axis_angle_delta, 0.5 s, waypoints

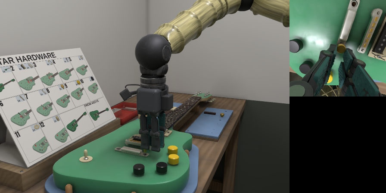R 673 -79 89, 0 0 -100, -11 -99 0, 16. Base. Camera 469 568 379, 32 -92 -24, -94 -33 0

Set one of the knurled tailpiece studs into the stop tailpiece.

position: -0.1 0.0 -1.2; gripper: 1.1
base: 0.0 0.0 0.0
